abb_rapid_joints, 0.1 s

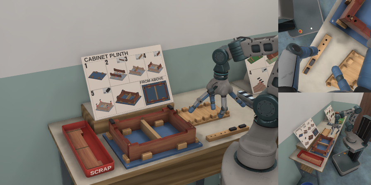R joints 102 -83 -19 137 -1 62 41, 235 -231 132, 0 1 -100, 51 -86 0, 54, tips 0 -34 158, 124 0 138, 0 39 158, -124 0 138. Torso joints 557. Base. Camera 140 1167 885, 28 -85 -44, -95 -31 -1
MoveAbsJ [101.7,-82.8,-18.8,136.8,-0.9,61.9,41.2], vmax, fine, tool0;
g_MoveTo 53.6;
Set_thumb [0.0,-34.0,157.9];
Set_index [123.7,0.0,137.7];
Set_middle [0.0,38.6,158.0];
Set_ring [-123.7,0.0,138.5];
Set_torso [557.5];
Set_base [0.0,0.0,0.0];

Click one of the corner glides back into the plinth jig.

MoveAbsJ [108.7,-80.5,-17.6,136.7,0.0,61.1,25.9], vmax, fine, tool0;
g_MoveTo 37.9;
Set_thumb [0.0,-28.0,157.3];
Set_index [123.2,0.0,138.3];
Set_middle [0.0,29.1,157.1];
Set_ring [-124.2,0.0,138.4];
Set_base [0.2,0.0,0.0];
